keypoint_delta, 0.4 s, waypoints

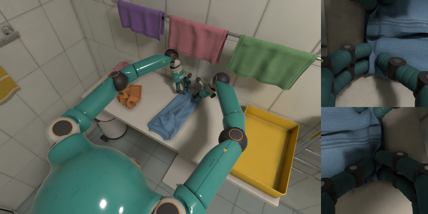R 187 787 664, -30 90 32, 66 -5 75, 2, tips 0 -9 143, 12 9 145, -12 11 145. L 126 787 714, 36 91 -23, -62 5 -78, 6, tips 0 11 143, 12 -11 145, -12 -13 145. Base. Camera 1667, -2 79 61, 100 2 0

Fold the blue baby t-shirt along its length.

R499501498502500504496500497t500504499i500497499m500495499 L499501498503500505495500495t500496499i500504499m500504499 B500500500
